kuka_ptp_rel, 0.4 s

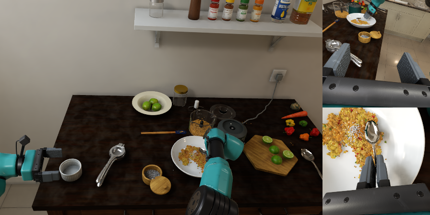R joints 2 56 52 1 48 136, 869 -289 60, 40 31 -86, 62 -79 0, 7. L joints 18 13 136 -93 -64 -156, 515 230 218, 45 -89 -10, -89 -46 0, 91. Camera 20 -235 949, 77 17 -61, 27 -96 6

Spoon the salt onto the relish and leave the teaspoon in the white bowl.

R: PTP_REL {A1 0.23, A2 0.46, A3 0.37, A4 0.14, A5 -0.82, A6 -0.31}
R: GRIP(0.0)
